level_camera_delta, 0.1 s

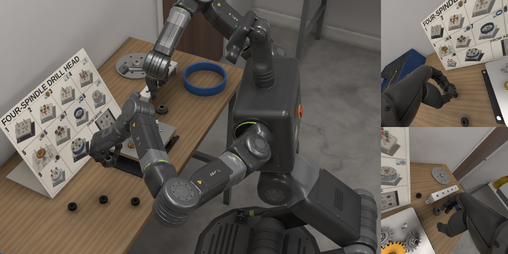R -130 1237 1486, 0 100 0, -9 0 100, 31, tips 15 24 124, 24 70 125, 6 70 125, -10 40 66, -21 39 59. L -249 1231 1177, 0 100 0, 100 0 -2, 18, tips 15 -30 124, 24 -63 126, 6 -62 125, -10 -42 56, -22 -42 51. Camera 1391, 0 68 73, 100 0 0

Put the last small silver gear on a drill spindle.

R506509520500509500503t500498500i500502500m500502500r500500499l500500500 L511492530500489500486t501483494i498510497m500508496r500500500l500500500
